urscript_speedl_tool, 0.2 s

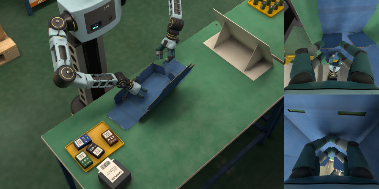R -15 1675 1286, 55 80 22, -65 26 72, 0, tips 18 -7 130, 19 2 128, -19 5 131, -19 -5 131. L 103 1592 1473, -32 86 -40, 71 -7 -70, 33, tips 19 25 131, 19 -24 131, -19 -24 131, -19 24 131. Base. Camera 2500, -1 80 61, 100 1 0

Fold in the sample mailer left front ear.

speedl(in_tool([0.000, 0.000, 0.000, 0.00, 0.00, 0.00]), a=5) # right
rq_move(255) # right
set_thumb([0.000, 0.000, 0.000]) # right
set_index([0.000, 0.000, 0.000]) # right
set_middle([0.000, 0.000, 0.000]) # right
set_ring([0.000, 0.000, 0.000]) # right
speedl(in_tool([-0.089, -0.048, 0.019, -0.15, 0.25, 0.01]), a=5) # left
rq_move(176) # left
set_thumb([0.000, 0.000, 0.000]) # left
set_index([0.000, 0.000, 0.000]) # left
set_middle([0.000, 0.000, 0.000]) # left
set_ring([0.000, 0.000, 0.000]) # left
set_base([0.000, 0.000, 0.00])
